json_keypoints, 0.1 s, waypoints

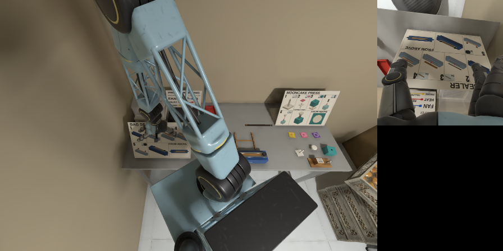R 472 78 283, 6 -3 -100, 50 87 0, 152, tips 0 -92 176, 30 124 157, 0 90 178, -30 125 157. Base. Head -32 57. Camera 0 167 1097, 46 -28 -84, -52 -85 0
{"arm": {"points": [464.8, 82.1, 402.9, 429.5, 3.6, 282.8, 515.0, 153.2, 283.5], "thumb": [0.0, -92.2, 175.9], "index": [30.3, 124.5, 157.3], "middle": [0.0, 90.4, 178.3], "ring": [-30.3, 124.8, 156.9]}, "base": [0.0, 0.0, 0.000], "head": [-0.551, 1.000]}

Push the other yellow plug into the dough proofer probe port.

{"arm": {"points": [488.5, 69.4, 452.2, 458.3, -12.2, 332.9, 541.2, 138.5, 332.8], "thumb": [0.0, -92.3, 176.4], "index": [30.3, 124.9, 157.1], "middle": [0.0, 90.8, 178.4], "ring": [-30.3, 124.7, 157.0]}, "base": [0.1, 0.0, 0.001], "head": [-0.544, 1.000]}
